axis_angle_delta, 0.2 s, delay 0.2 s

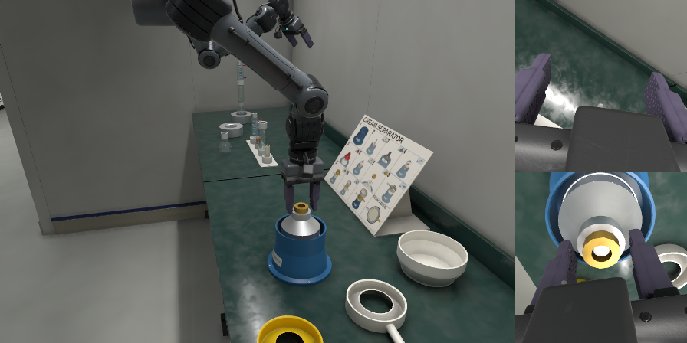R 291 -529 186, 1 -2 -100, 100 -1 1, 54. L 574 334 501, 61 25 -75, 40 -92 2, 94. Base. Camera 18 -1290 642, 19 89 -41, 98 -21 -2

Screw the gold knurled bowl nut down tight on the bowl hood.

right position: 0.0 0.0 0.0; rotation: -0.02 0.10 -1.00 0.2; gripper: 5.0
base: 0.0 0.0 0.0
